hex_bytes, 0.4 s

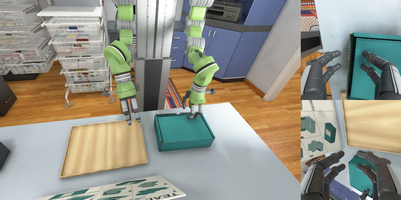R -45 453 407, 26 85 -45, -11 49 86, 29, tips 19 -22 146, 18 22 146, -18 22 147, -18 -22 147. L 224 529 535, -1 100 6, 17 6 -98, 51, tips 18 34 147, 18 -33 147, -18 -33 147, -18 33 147. Base. Camera 1500, 3 65 76, 100 -5 0

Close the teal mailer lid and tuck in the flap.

804802821800800800C6E8008008008008008008008008008008008008038027B48008008008BA8007ED7FD800800800800800800800800800800800800
